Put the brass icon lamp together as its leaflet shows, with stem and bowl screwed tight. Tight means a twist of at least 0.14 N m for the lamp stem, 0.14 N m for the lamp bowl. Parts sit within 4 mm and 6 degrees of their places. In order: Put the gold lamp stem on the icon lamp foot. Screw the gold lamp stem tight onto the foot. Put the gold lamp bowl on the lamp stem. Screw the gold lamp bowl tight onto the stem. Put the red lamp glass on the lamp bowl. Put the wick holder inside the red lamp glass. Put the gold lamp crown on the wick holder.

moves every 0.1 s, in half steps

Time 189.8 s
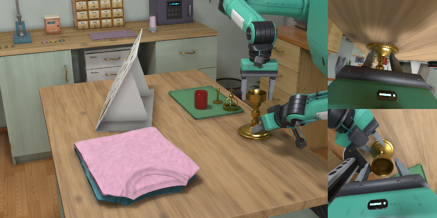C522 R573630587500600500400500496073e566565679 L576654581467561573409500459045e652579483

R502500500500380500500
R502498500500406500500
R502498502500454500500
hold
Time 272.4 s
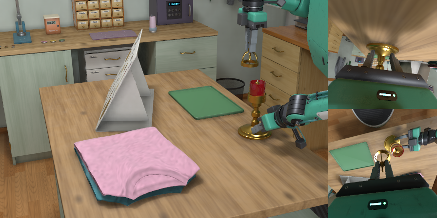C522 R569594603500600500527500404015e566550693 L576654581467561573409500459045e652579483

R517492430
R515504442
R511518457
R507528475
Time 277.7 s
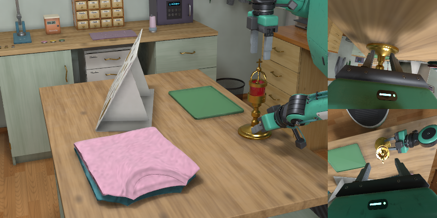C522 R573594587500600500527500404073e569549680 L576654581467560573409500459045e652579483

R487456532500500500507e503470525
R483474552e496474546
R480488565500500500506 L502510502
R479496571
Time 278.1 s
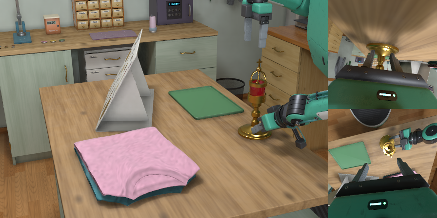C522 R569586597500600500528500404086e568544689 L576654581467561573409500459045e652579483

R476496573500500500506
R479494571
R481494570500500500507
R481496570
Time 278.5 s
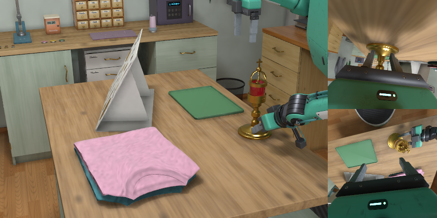C522 R564585612500600499528499404099e566545704 L576654581467561572409500459045e652579483

R479498569502500498505
R480500565
R481502559500500500504
R483500550
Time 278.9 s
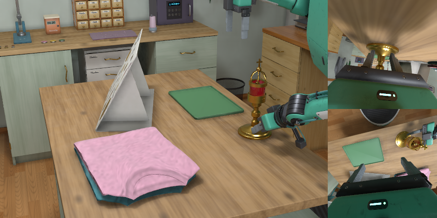C522 R560585625500600500528500404108e566548717 L576654581467561572409500459045e652579483

R487496542
R489496530
R493496521
R497498514 L502512500
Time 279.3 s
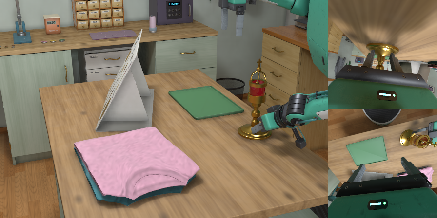C522 R557585632500600499528500404108e566548723 L576654581467561572409500459045e652579483

R501498506
hold
hold
L502502502498500500500
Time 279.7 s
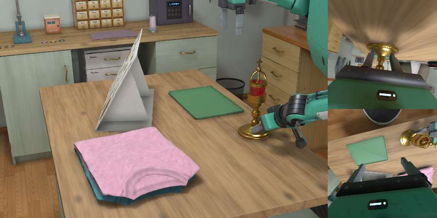C522 R557585633500600500528500404108e566548723 L576654581467561573409500459045e652579483

L502506502
L502504502
L502502502
L502498502
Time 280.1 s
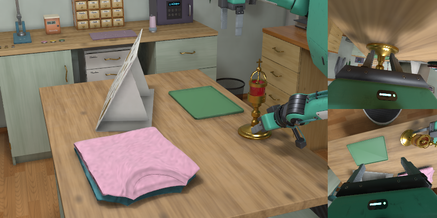C522 R557585632500600500528500404108e566548723 L576654581467561572409500459045e652579483

L502494502498500500500
L502488498
L506484491
L510478484
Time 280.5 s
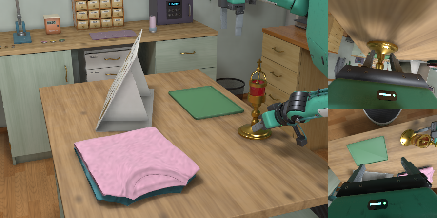C522 R557585632500600500528500404108e566548723 L576652579468562572409500459045e654578483

L513472476500500500505
L511464468
L508460461500500500516
L507460457
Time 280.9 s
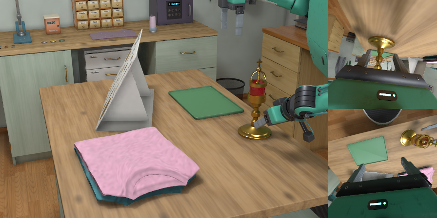C522 R557585632500600500528500404108e566548723 L578645573468562572409500459066e665575483

L503460456500500500516
L501464455
L499468457500500500514
L500468461
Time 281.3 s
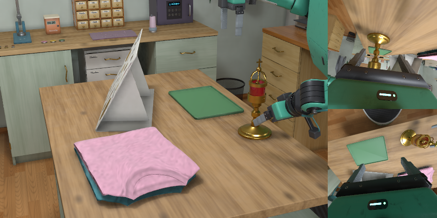C522 R557585632500600500528500404108e566548723 L578637562468562572409500459096e675574485

L500470463500500500509
L499474467
L498478473500500500505
L498482481
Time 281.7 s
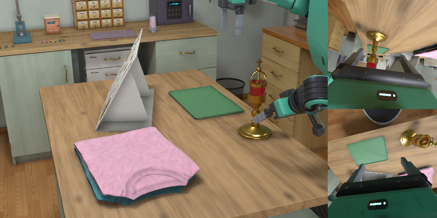C522 R557585632500600500528500404108e566548723 L577632555468562572409500459110e680574486

L499488487
L499492494
hold
hold
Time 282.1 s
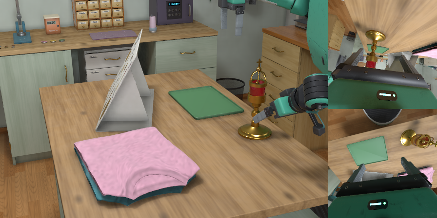C522 R557585632500600500528500404108e566548724 L577631553468562572409500459110e681574486

hold
hold
hold
hold
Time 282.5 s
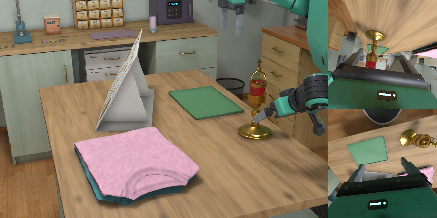C522 R557585632500600500528500404108e566548724 L577631553468562572409500459110e681574486

hold
hold
hold
hold
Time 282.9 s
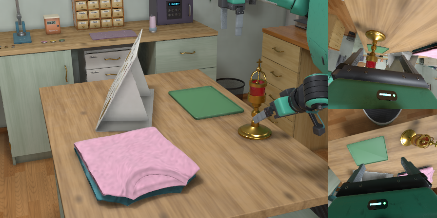C522 R557585632500600500528500404108e566548724 L577631553468562572409500459110e681574486

done
